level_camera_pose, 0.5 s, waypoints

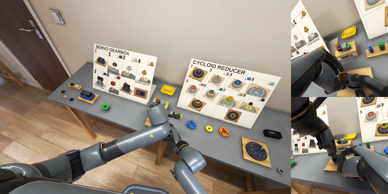R 68 632 288, -77 57 31, 35 -3 93, 0, tips 35 77 94, 30 110 121, 6 40 65, -13 38 59. L 51 608 368, 0 100 0, 9 0 -100, 23, tips 17 -27 124, 25 -66 125, 6 -66 125, -13 -41 67. Base. Camera 671, 0 77 64, 100 0 0
R517658322423557531535497593000t500500500i500500500m500500500r500500500 L513652342500600500509500400023t500500500i500500500m500500500r500500500 B500500500

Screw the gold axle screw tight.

R517660322424558529535500594000i500494502 L513653342500600500507500400016t500499500i500505499m500507500
